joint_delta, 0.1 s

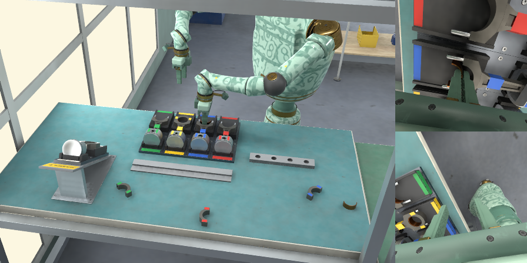R joints 88 40 -94 97 115 -99 -42, 480 -193 161, -1 0 -100, -77 -64 0, 50. L joints 70 11 -84 71 98 -100 -130, 497 43 56, 0 0 -100, 65 76 0, 3. Torso joints 399. Base. Camera 1380 1443 1152, -43 -70 -57, -86 51 1

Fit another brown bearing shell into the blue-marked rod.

L500499500497500500498515 B500500500
